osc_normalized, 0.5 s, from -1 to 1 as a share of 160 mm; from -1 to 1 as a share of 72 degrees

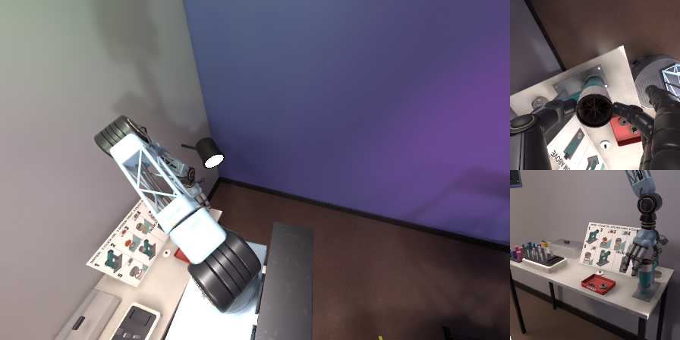R 486 -484 175, 0 0 -100, -86 51 0, 54, tips 0 -40 166, 30 95 176, 0 37 165, -30 95 176. Camera -43 125 1234, 15 -67 -73, -98 -21 0

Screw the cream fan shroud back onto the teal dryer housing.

[0.000, 0.000, 0.000, 0.000, 0.000, 0.000, 0.13, 0.000, -0.038, 0.050, 0.000, 0.094, -0.050, 0.000, 0.054, 0.072, 0.000, 0.094, -0.050]
